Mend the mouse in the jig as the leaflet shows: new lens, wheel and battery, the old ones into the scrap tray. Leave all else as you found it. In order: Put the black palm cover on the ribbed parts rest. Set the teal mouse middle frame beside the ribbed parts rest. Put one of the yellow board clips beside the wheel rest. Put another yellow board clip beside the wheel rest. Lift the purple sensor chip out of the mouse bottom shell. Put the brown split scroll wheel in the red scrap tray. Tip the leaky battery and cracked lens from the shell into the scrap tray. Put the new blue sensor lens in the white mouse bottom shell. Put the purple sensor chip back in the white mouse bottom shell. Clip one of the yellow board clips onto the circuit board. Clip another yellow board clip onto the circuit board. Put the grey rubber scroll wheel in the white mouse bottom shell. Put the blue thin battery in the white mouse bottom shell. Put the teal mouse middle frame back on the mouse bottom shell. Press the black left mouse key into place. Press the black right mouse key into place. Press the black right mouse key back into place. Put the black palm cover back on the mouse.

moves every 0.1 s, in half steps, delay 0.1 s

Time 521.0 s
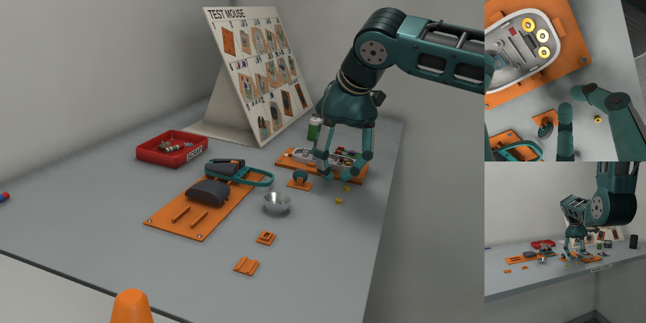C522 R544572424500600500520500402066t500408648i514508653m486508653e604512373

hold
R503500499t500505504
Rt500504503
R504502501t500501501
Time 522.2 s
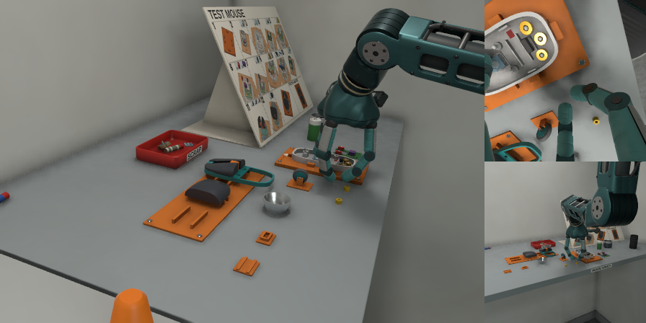C522 R544572424500600500520500402067t500406648i514508653m486508653e605512372

Rt500504502
Rt500502502
Rt500500501
Rt500498500
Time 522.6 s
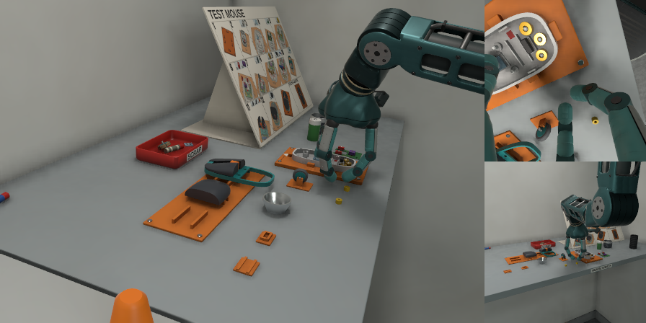C522 R545572424499600500520500402065t500409651i514508653m486508653e605512372

Rt500497499
Rt500498498
Rt500496496
Rt500496496
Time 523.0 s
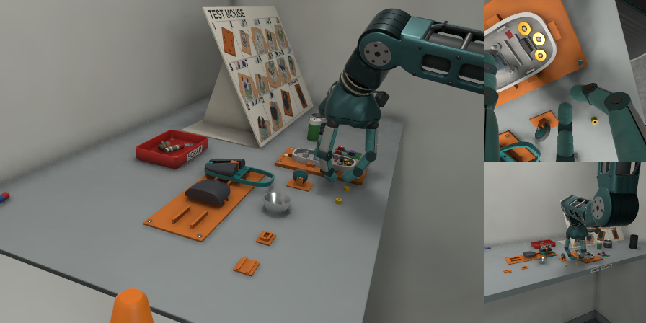C522 R545572424500600500520500402067t500406650i514508653m486508653e605512372

Rt500501498
Rt500506503
Rt500507504
R500496500t500505504
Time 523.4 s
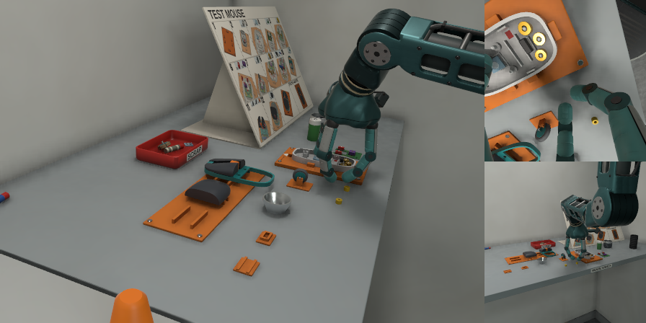C522 R545572424500600500520500402066t500407648i514508653m486508653e605512372

R500494500t500503503
R500494500t500502502
R498492499t500500501
R496494501
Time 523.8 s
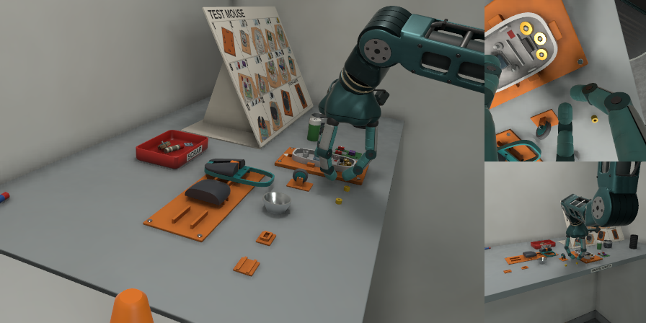C522 R545571424499600500520500402063t500411652i514508653m486508653e605512372

R496496501t500501500
R496498501
hold
R500500500
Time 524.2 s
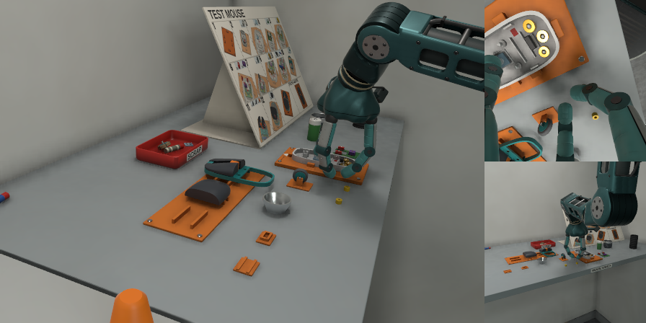C522 R544570424500600500520500402063t500412652i514508653m486508653e604512372

hold
hold
Rt500501500
Rt500506500
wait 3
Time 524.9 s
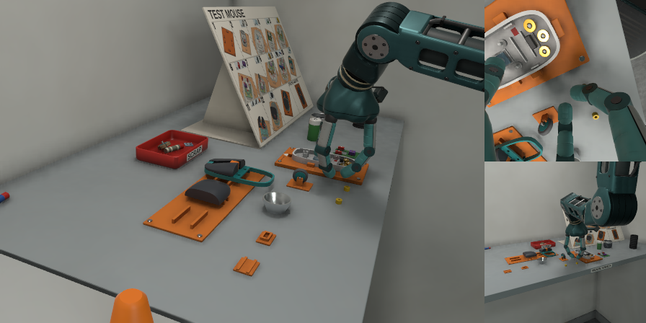C522 R544570424500600500520500402059t500417652i514508653m486508653e604512372

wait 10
R494500504
R489500507
R489500507
R492502506
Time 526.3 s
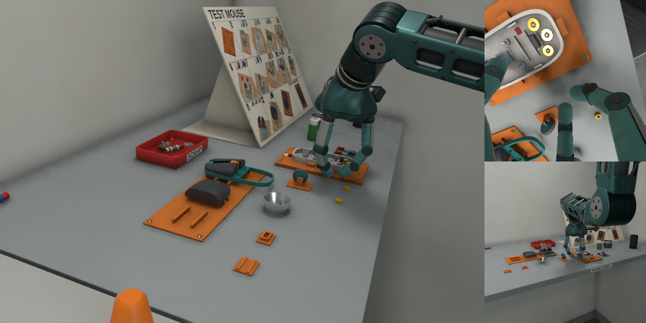C522 R543570425500600500520500402059t500418652i514508653m486508653e603512373

R492502504
R495502503
R497502501
R499502502
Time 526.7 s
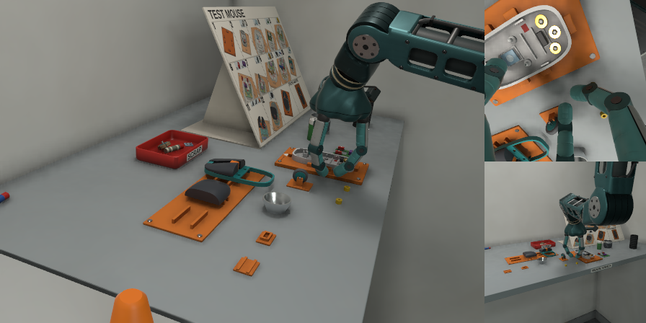C522 R541571425500600500520500402059t500418652i514508653m486508653e601512374

R499502502
R500504500
R500502500
hold
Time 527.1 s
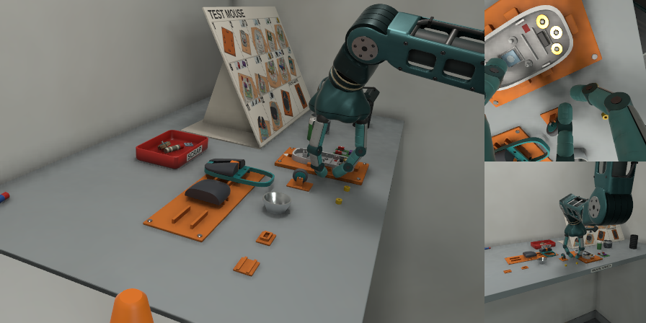C522 R541571426499600500520500402059t500418652i514508653m486508653e601512374

R500500500
hold
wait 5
R500502500
hold
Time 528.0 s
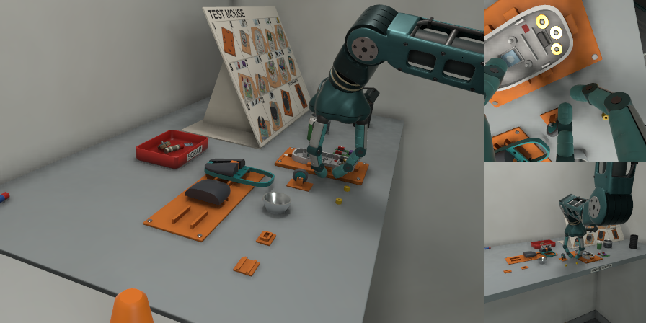C522 R541571426500600500520500402059t500418652i514508653m486508653e601512374

R502502501
Rt500495499
R503500499t500493499
R503500497t500496499
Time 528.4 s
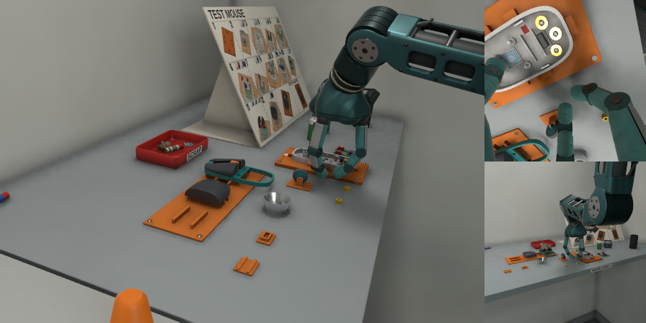C522 R541572426500600500520500402060t500416652i514508653m486508653e601512374

R503500499
R502500501
Rt500501500
Rt500502500
Rt500503501
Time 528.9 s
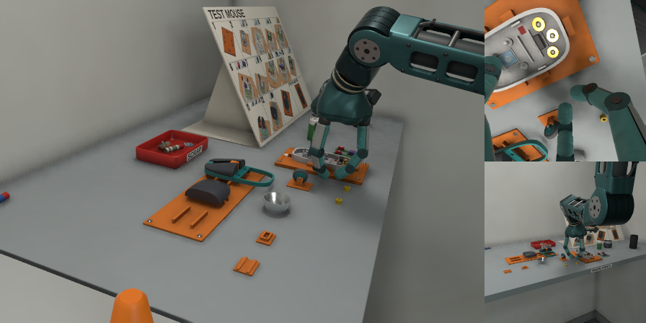C522 R542572426500600500520500402061t500415651i514508653m486508653e602512374

Rt500503501
hold
hold
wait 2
R500498500
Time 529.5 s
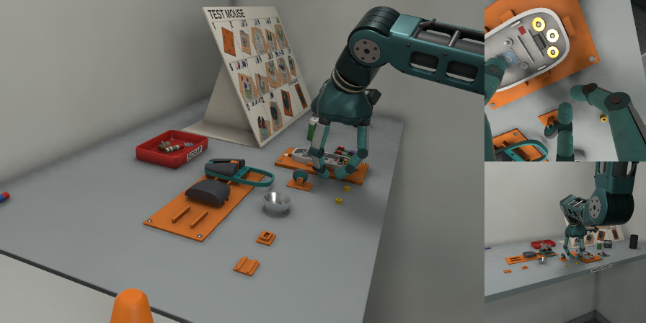C522 R542572426500600500520500402059t500417652i514508653m486508653e602512374

R503494499
R503494499
R503494499
R503496499
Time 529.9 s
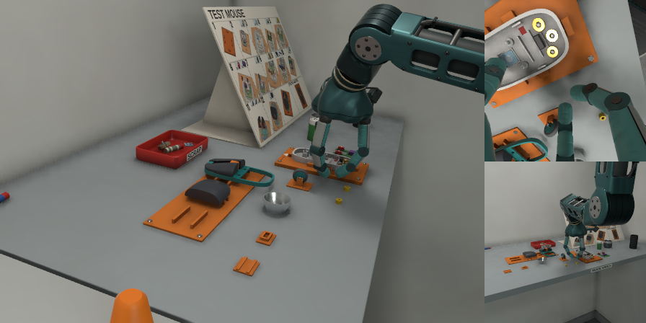C522 R542571425499600500520500402059t500417652i514508653m486508653e602512374

R504498499
hold
hold
hold
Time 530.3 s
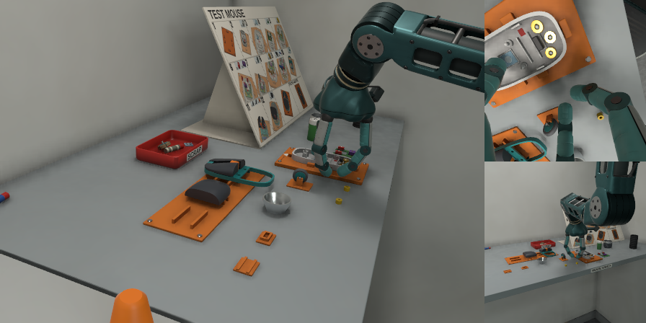C522 R543570425500600500520500402059t500417652i514508653m486508653e603512373

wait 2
R505500497
R508500496
R509502499
R506504500
R503504499
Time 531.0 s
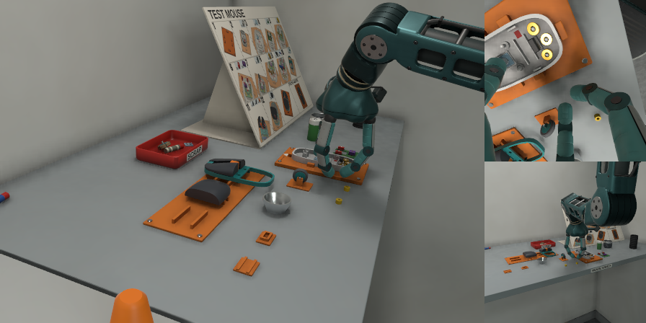C522 R544570425500600500520500402059t500417652i514508653m486508653e604512373

R501504498
R498504499
R500504500
R500502500
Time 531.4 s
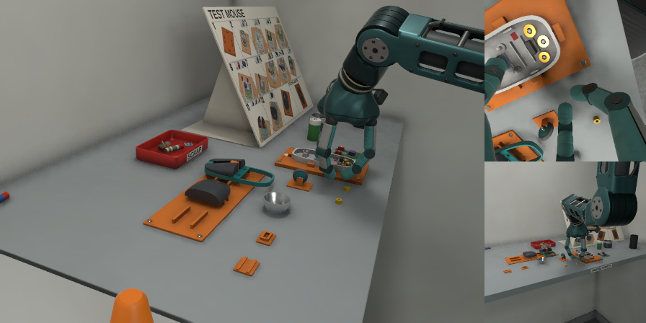C522 R544571425500600500520500402059t500417652i514508653m486508653e604512372

R502502501t500497499
Rt500493498
R500502500t500491497
Rt500491497
